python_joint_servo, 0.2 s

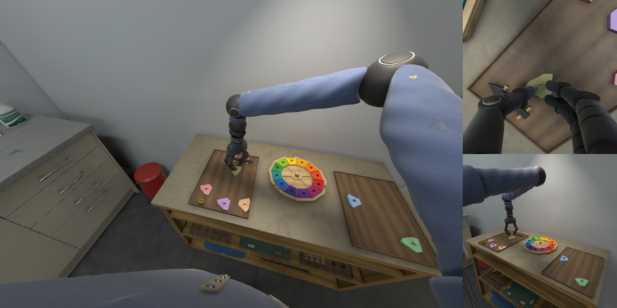R joints 99 -1 -112 93 -68 8 44, 678 201 58, 0 0 -100, -77 64 0, 17, tips 0 -20 176, 15 19 178, -15 19 178. Torso joints 709. Base. Camera 134 27 708, 66 25 -70, 35 -94 0
arm.servo_j([1.735, -0.010, -1.948, 1.631, -1.189, 0.138, 0.765])
arm.gripper.move(0.017)
arm.move_thumb(0.000, -0.020, 0.176)
arm.move_index(0.015, 0.019, 0.178)
arm.move_middle(-0.015, 0.019, 0.178)
torso.move(0.709)
base.move(0.000, 0.000, 0.000)

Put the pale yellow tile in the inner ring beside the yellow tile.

arm.servo_j([1.728, -0.012, -1.953, 1.626, -1.184, 0.134, 0.753])
arm.move_thumb(0.000, -0.021, 0.177)
